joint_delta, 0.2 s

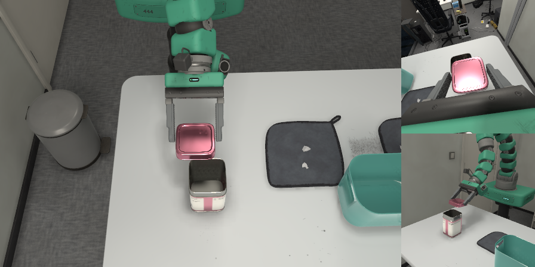R joints -6 7 15 36 15 -16 144, 614 38 157, 84 -1 -55, -1 -100 1, 81. Torso joints 417. Camera 974 48 777, -51 0 -86, 3 100 -1

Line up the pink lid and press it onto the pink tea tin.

R467500476503519496556490
